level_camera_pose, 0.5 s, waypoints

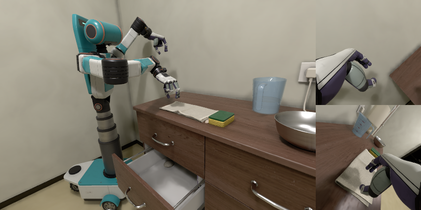R 65 210 817, 11 99 -11, 68 -16 -72, 50, tips 15 15 122, 24 80 123, 6 80 123, -9 31 78, -19 32 70. L 35 -35 1114, 22 97 12, -83 26 -49, 40, tips 15 -20 122, 23 -75 123, 7 -75 123, -8 -32 78, -18 -32 70. Camera 1097, -2 30 95, 100 8 0
R516553454511599489568484428050t500500500i500500500m500500500r500500500l500500500 L509491528522597512417526451040t500500500i500500500m500500500r500500500l500500500

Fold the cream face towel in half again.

R513556458512598485561481423050l501500500 L509491528522597513417526451040r499501499
